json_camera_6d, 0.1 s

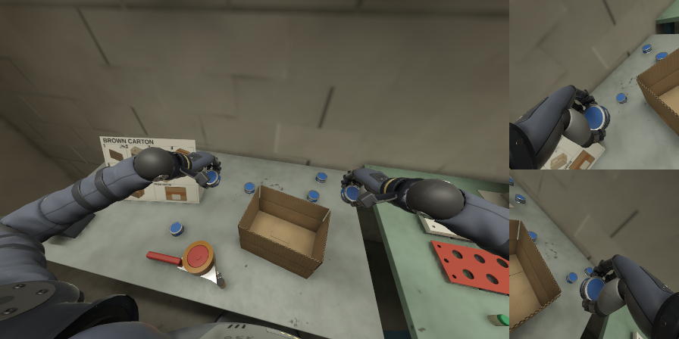R 293 74 532, -2 55 84, -10 -83 54, 47, tips 15 16 124, 21 75 125, 4 79 126, -13 71 122, -27 73 109. L -145 29 575, 6 59 81, -40 75 -52, 48, tips 15 -17 124, 21 -80 125, 4 -80 125, -13 -73 122, -27 -75 109. Base. Head 9 47. Camera 1496, 0 -68 -73
{"right": {"position": [0.293, 0.074, 0.532], "rotation": [-0.995, 0.073, -0.072, -0.100, -0.834, 0.542], "gripper": 0.047, "thumb": [0.015, 0.016, 0.124], "index": [0.021, 0.075, 0.125], "middle": [0.004, 0.079, 0.126], "ring": [-0.013, 0.071, 0.122], "little": [-0.027, 0.073, 0.109]}, "left": {"position": [-0.145, 0.029, 0.575], "rotation": [0.913, 0.294, -0.283, -0.403, 0.754, -0.518], "gripper": 0.048, "thumb": [0.015, -0.017, 0.124], "index": [0.021, -0.080, 0.125], "middle": [0.004, -0.080, 0.125], "ring": [-0.013, -0.073, 0.122], "little": [-0.027, -0.075, 0.109]}, "base": [0.000, 0.000, 0.000], "head": [0.158, 0.820]}

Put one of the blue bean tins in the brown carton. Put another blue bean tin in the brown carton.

{"right": {"position": [0.294, 0.074, 0.532], "rotation": [-0.995, 0.072, -0.072, -0.100, -0.834, 0.542], "gripper": 0.032, "thumb": [0.016, 0.041, 0.119], "index": [0.021, 0.061, 0.123], "middle": [0.005, 0.068, 0.123], "ring": [-0.012, 0.069, 0.121], "little": [-0.027, 0.073, 0.109]}, "left": {"position": [-0.102, 0.046, 0.563], "rotation": [0.913, 0.297, -0.279, -0.407, 0.694, -0.594], "gripper": 0.033, "thumb": [0.018, -0.047, 0.116], "index": [0.020, -0.060, 0.122], "middle": [0.005, -0.068, 0.123], "ring": [-0.013, -0.073, 0.122], "little": [-0.027, -0.075, 0.109]}, "base": [0.000, 0.000, -0.001], "head": [0.158, 0.820]}
